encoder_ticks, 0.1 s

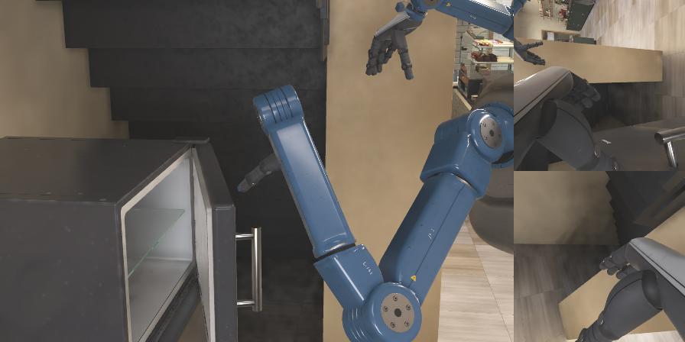R joints 115 41 -80 107 -98 94 -115, 692 -138 1690, 0 0 -100, 100 0 0, 136, tips 21 -15 175, 30 148 177, 6 149 178, -18 150 173, -40 147 146. L joints -25 48 80 129 115 -99 -81, 366 577 1530, 69 8 -72, -12 99 0, 126, tips 21 7 177, 30 -142 178, 5 -139 178, -18 -139 173, -39 -136 151. Torso joints 726. Camera -862 1493 1945, 79 -56 -25, -58 -81 -1
3353,2518,1138,3270,928,3123,739,136,21,-15,175,30,148,177,6,149,178,-18,150,173,-40,147,146,1763,2599,2958,3513,3361,916,1126,126,21,7,177,30,-142,178,5,-139,178,-18,-139,173,-39,-136,151,726

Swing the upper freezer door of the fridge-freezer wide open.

3353,2518,1139,3270,930,3124,739,136,21,-15,175,30,148,177,6,149,178,-18,150,173,-40,147,146,1771,2711,2865,3429,3380,940,1113,136,21,16,176,30,-149,177,5,-149,178,-18,-148,173,-39,-145,147,725
